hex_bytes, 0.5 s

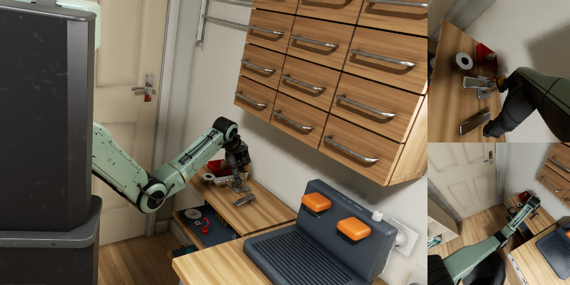R 199 596 1162, 42 91 -6, 17 -1 98, 63, tips 19 -4 149, 18 105 151, 8 53 89, -13 48 79. Base. Camera 701, 6 38 92, 99 -16 0

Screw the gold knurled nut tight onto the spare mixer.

894A037BA80080080069C8008008008018657F5800800800800800800801800808
